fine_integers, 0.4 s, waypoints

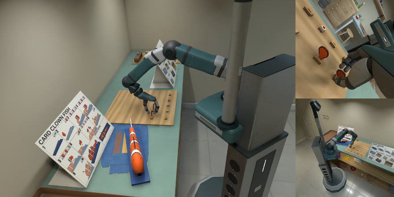R 431 287 870, -24 6 -97, -59 -80 10, 24, tips 15 27 125, 24 66 125, 6 66 125. Base. Camera -561 757 1637, 78 -35 -52, -46 -88 -9
43139,28678,86965,29380,-9890,-3926,2383,1498,2704,12457,2388,6560,12535,594,6614,12503,0,0,0

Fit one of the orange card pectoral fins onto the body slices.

43132,28718,87041,29338,-9881,-3951,1451,1496,3261,12412,2352,6094,12528,594,6101,12507,18,0,2
